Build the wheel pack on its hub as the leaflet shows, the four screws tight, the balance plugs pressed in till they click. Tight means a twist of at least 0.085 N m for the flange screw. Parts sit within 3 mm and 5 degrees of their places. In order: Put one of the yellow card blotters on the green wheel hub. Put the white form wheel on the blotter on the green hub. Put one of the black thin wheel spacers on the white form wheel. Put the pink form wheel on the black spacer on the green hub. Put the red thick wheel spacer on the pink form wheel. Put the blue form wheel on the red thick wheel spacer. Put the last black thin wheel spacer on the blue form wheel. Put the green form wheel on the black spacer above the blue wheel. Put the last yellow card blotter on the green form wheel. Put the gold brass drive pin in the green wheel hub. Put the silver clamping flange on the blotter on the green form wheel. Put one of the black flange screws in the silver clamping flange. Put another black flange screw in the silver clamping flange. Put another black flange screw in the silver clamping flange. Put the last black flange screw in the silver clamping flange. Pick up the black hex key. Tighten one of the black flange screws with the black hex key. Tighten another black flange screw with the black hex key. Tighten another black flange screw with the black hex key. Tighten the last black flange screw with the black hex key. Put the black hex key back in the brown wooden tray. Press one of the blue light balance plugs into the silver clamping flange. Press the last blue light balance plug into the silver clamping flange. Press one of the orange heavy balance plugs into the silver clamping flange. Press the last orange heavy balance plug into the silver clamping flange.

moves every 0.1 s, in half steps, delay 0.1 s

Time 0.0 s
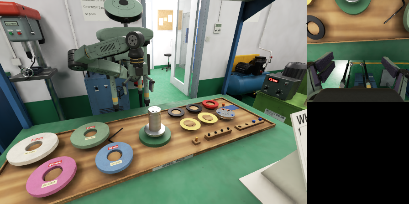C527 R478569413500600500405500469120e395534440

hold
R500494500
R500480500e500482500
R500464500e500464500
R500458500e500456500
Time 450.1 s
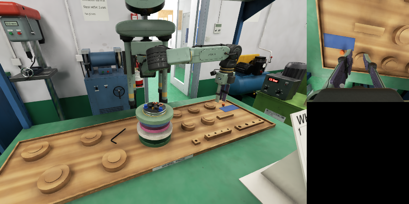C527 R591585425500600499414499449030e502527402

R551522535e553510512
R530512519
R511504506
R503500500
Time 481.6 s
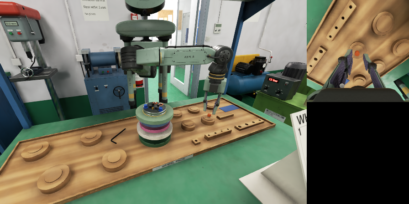C527 R564583393500600500411500545030e474527401

R503522497
R502522499
R502516499
R500510500500500500470
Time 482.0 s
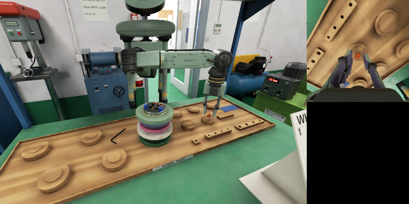C527 R564587392500600500411500545030e475529401

hold
hold
hold
hold
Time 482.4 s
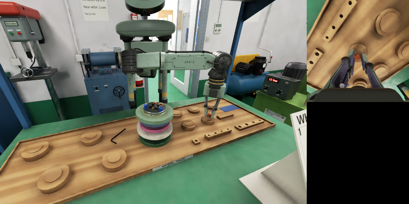C527 R564588392500600500411500545015e475529400

hold
hold
hold
hold
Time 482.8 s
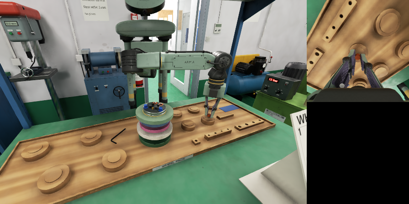C527 R564588392500600500411500545014e474529400

hold
R502492499
R499482498
R492468497500492500500
R481458493500478500500e484482509
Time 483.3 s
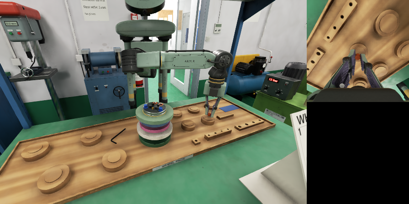C527 R564587392500600500411500545013e475529401

R465456488500458500500e471488509
R450460482500438500500e458502507
R436468481500422500500e447514506
R428470478498412501500e441518508
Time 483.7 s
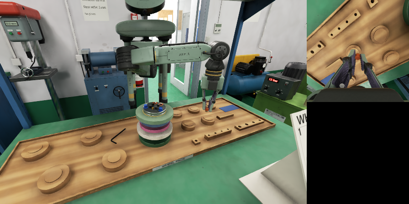C527 R558578390500600500402500518013e468527402

R425468475500410503500e447520509
R424466473501408502500e448522510
R427466473501408502500e449498520
R429468476500410503500e453486525
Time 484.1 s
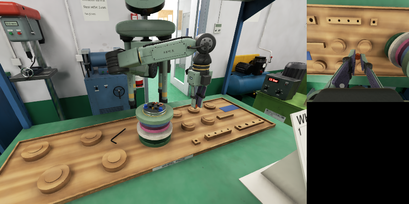C527 R542571385501600500411500453013e456532404

R431466478498410501500e452478531
R428468475500408500500e453488528
R425470475501410502500e455486531
R425472475501410502500e458492528
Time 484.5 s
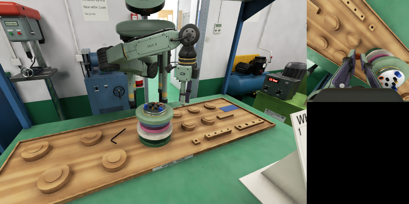C527 R528565380500600499452500412013e445529411

R427470476498408501500e459484532
R432472479498412501500e465490527
R443476483500424500500e474494522
R456482485500442500500e481486521
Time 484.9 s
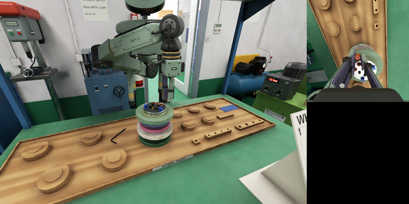C527 R511558375500600500523500403013e437526417

R472492489501464502500e489482518
R489500496498484501500e495494507
R496506498
hold
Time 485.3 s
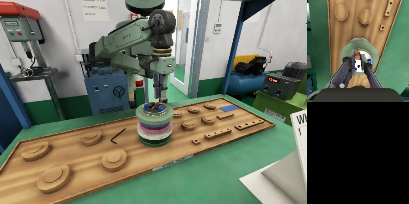C527 R504556372500600500550500414013e434524420

R498502501
hold
hold
hold
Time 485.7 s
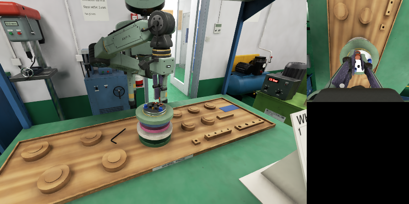C527 R504556372500600499551499414013e433525420

R501502502
R501506502
R500510500503498500500
R500512500
R500512500500500500500
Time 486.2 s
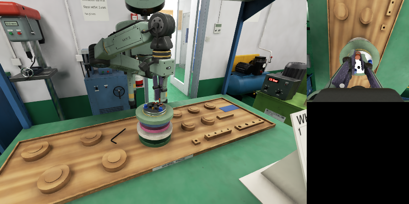C527 R504558373500600501551501414013e433526420

R500512500
R500510500
R500512500
R501516502
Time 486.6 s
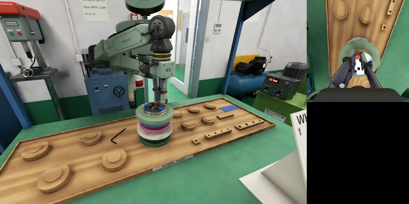C527 R504559373500600500551500414013e433527420

hold
R501504502
hold
hold
R500500500500500500500
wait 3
R500500500500500500514
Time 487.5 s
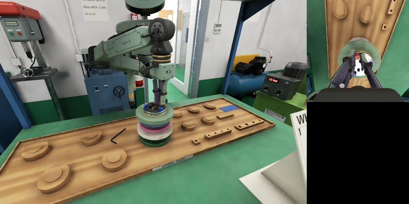C527 R504561372500600500551500414013e432528420

R501502502500500500508
hold
R500502503502500499500
hold
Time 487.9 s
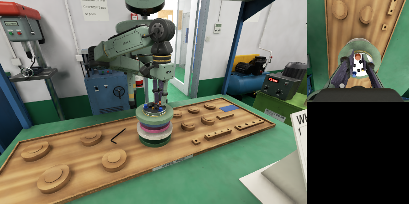C527 R504561373500600500551500414022e432528420

R500496500
R500488500
R500476500
R500468500
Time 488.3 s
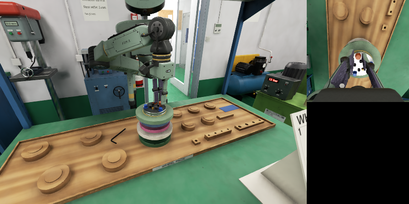C527 R504560373501600500551500414022e432528420

R502468499
R503474500
R501486502
R500496500
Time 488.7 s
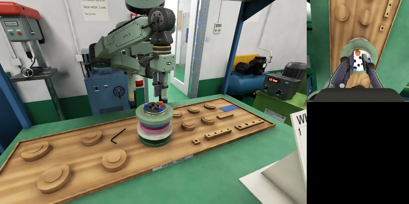C527 R504553373501600500551500414022e434525420

hold
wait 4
R497502500
hold
hold
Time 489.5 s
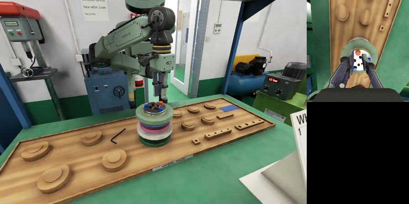C527 R504553373501600500551500414022e434525420

hold
B500499500
B501496500
B503490500
B504484499
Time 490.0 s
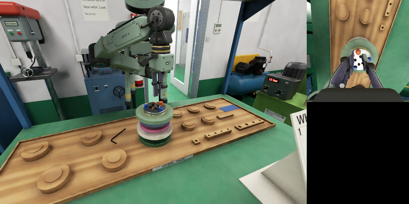C527 R503553372500600500551500414022e433525419

R499500498 B506479499
B507475499
B508471499
B509467499
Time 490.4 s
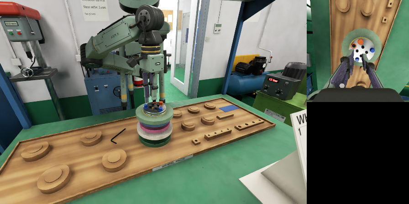C527 R493553369500600500551500414022e425525417

B510462499
B511460499
B511458499
B512457499
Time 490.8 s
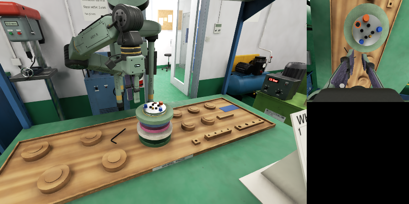C527 R477553364500600500550500414022e410525412

B512457499
B511458499
B511458499
B511460499
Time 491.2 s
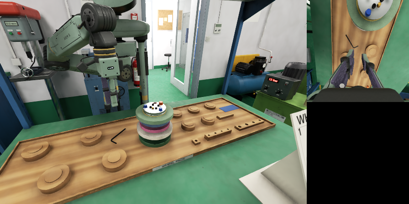C527 R458553357501600500550500414022e391525406

B511462498
B510464499
B508467499
B507472499
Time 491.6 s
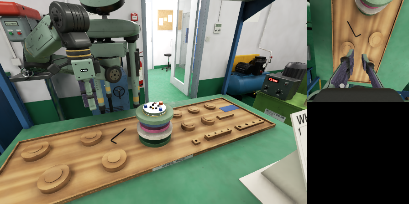C527 R442553352501600500550500413022e375525400

B506477499
B505482500
B504487500
B502493500
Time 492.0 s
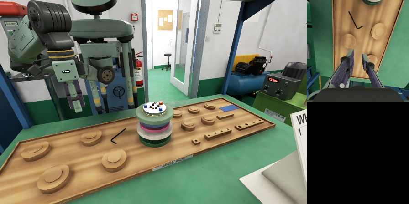C527 R433553349501600500550500413022e364525397

hold
hold
hold
hold
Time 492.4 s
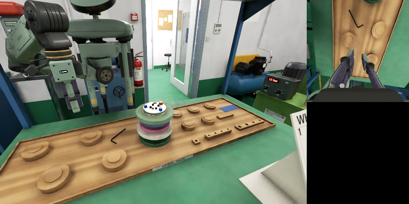C527 R432553349501600500550500413022e363525397

R500504487500500500509
R499508472500502500500
R498518449500504500500
R495524427500506500500e526512475
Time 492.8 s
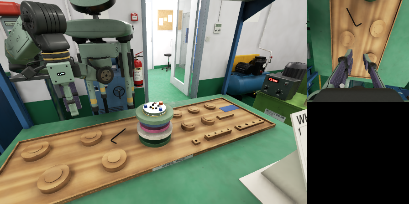C527 R432554345501600501549500413031e364526396

R492530412500506500500e533510471
R487534403498508501500e539514469
R475538403497508500500e532518473
R458540412497508500500
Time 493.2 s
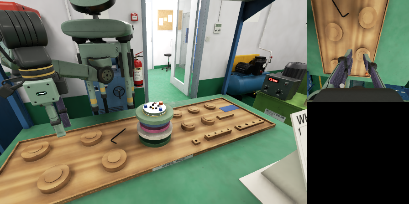C527 R429561326500600501544501410031e371528389

R440540425497506500500
R426546432497506500500
R417546434497506500500e496522495
R417546437498506501500e502518496
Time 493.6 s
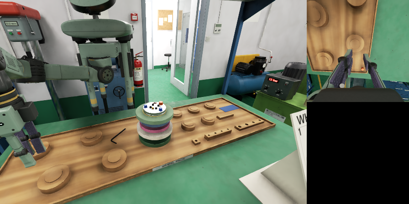C527 R416570310501600501540501408031e373534386

R420544437498506501500
R426544442498506501500
R431546451497506503500
R446546462496504501500
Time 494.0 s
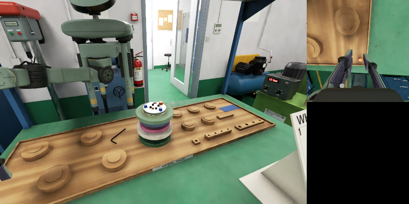C527 R399580298501600501536501407031e376538383

R458542473497504500500
R470538484
R482526492
R490516495
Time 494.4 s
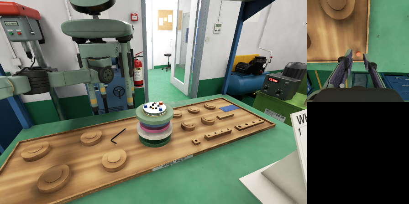C527 R391588293501600501534500406031e378543381

R496508498
hold
hold
hold
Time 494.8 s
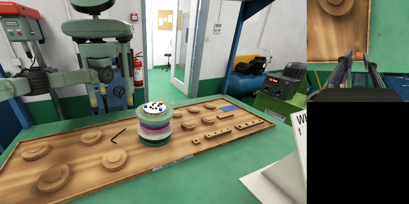C527 R390590293501600500534500406031e378545381

hold
hold
hold
R503498500
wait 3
R499508498500500500496
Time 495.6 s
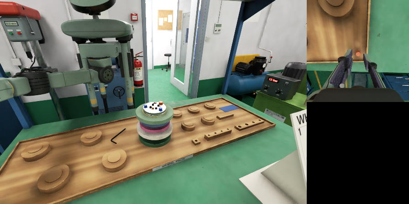C527 R391589293501600500534500406031e378544381

R500516497
R500524497
R502526499e497506497
R500520500
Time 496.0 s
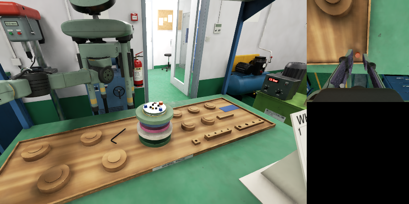C527 R391593292501600500534500406027e378546381

R500510500500500500474
hold
hold
hold
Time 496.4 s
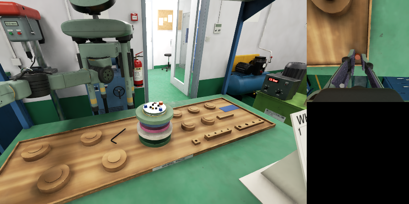C527 R391595292501600500534500406015e377547381

hold
hold
hold
hold
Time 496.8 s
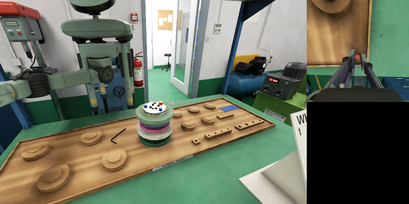C527 R391595292501600500534500406014e377547381

R500494500
R500486500
R500474500
R500466500
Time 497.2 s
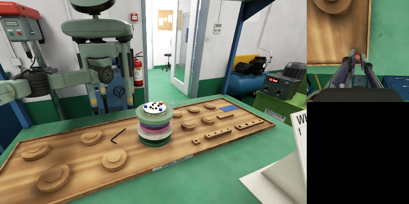C527 R391593292501600500534500406014e377546381

R500470500
R500478500
R500490500
hold
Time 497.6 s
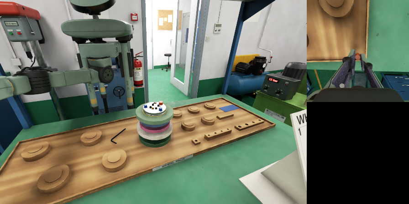C527 R391587292501600500534500406014e379543381

hold
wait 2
Re501484502
Re503474503
Re502470506
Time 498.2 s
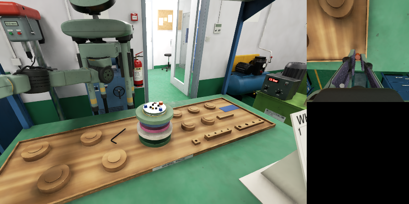C527 R391588292500600500534500406014e379542381

Re504470505
Re507470505
Re507474505
hold
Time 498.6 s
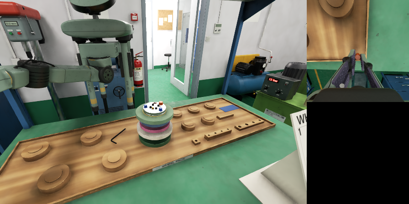C527 R391588292500600500534500406014e380536382

hold
hold
R511496509
R525490520
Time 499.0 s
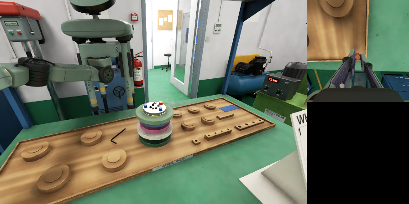C527 R391587293501600500534500406014e381534382

R548480538e476464524
R569474552500500500500e475456529
R586466566e471474525
R593464571e473494518
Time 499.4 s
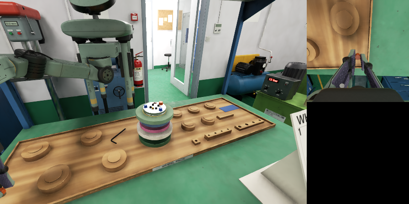C527 R403583301500600499534499406014e376527387

R598464574e482494513
R599466578e491498505
R599464578
R597464575
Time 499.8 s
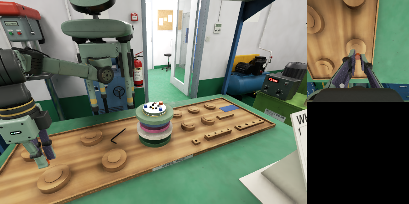C527 R424576317500600499534499406014e371525390

R595464571
R595464571e525496486
R595462571e532494485
R593464571e538482489
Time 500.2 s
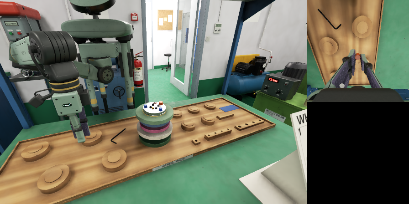C527 R444568333500600499534499406014e375522390

R594464572e544484486
R594466575500498500500e548496479
R595466576
R594464578
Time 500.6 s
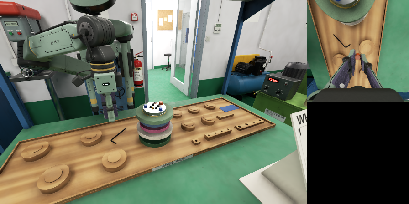C527 R464560348500600499535499406014e383520387

R591466575
R594472575e574496481
R594484572
R591496569
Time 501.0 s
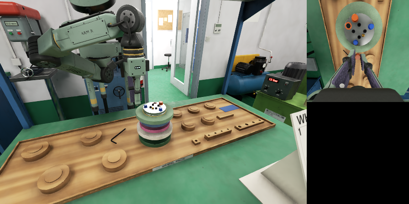C527 R484554364500600499535499406014e397516384

R572506556
R549510542502500499500
R528514523
R512512508
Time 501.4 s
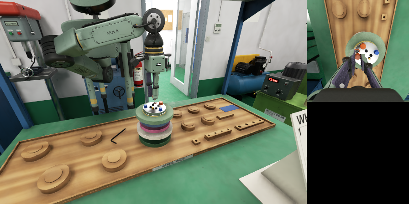C527 R498555375500600500535500406014e410516382

R503508500
R500504500
hold
hold
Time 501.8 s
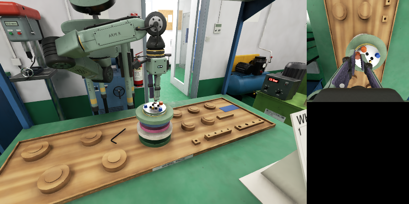C527 R499557375500600500535500406014e411517381

hold
R497502500
Re497494503
R497504500
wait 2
